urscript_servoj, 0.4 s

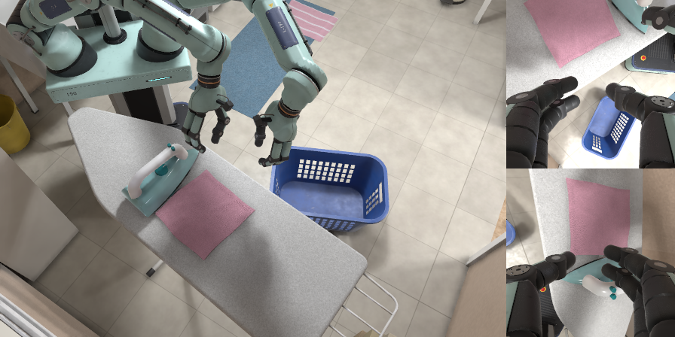R joints -62 67 -24 54 -40 84 87, 602 248 1065, 37 -19 -91, 45 -82 35, 39, tips 0 -33 177, 15 28 178, -15 28 178. L joints 23 40 12 59 -40 99 -33, 672 402 1064, -1 -32 -95, -99 -14 6, 39, tips 0 34 177, 15 -28 178, -15 -28 178. Torso joints 528. Camera 1287 215 2030, -50 13 -86, 24 97 1
servoj([-1.0739, 1.1755, -0.4121, 0.9408, -0.6987, 1.4627, 1.5245]) # right
rq_move(190) # right
set_thumb([0.000, -0.033, 0.177]) # right
set_index([0.015, 0.028, 0.178]) # right
set_middle([-0.015, 0.028, 0.178]) # right
servoj([0.3996, 0.6983, 0.2179, 1.0258, -0.6934, 1.7210, -0.5791]) # left
rq_move(190) # left
set_thumb([0.000, 0.034, 0.177]) # left
set_index([0.015, -0.028, 0.178]) # left
set_middle([-0.015, -0.028, 0.178]) # left
set_torso([0.528])

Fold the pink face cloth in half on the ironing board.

servoj([-1.1206, 1.2906, -0.5305, 0.9158, -0.6213, 1.3683, 2.0982]) # right
rq_move(197) # right
set_thumb([0.000, -0.032, 0.177]) # right
set_index([0.015, 0.026, 0.178]) # right
set_middle([-0.015, 0.026, 0.178]) # right
servoj([0.3763, 0.8807, 0.2752, 0.8598, -0.7009, 1.7225, -0.8171]) # left
rq_move(203) # left
set_thumb([0.000, 0.027, 0.175]) # left
set_index([0.015, -0.023, 0.177]) # left
set_middle([-0.015, -0.023, 0.177]) # left
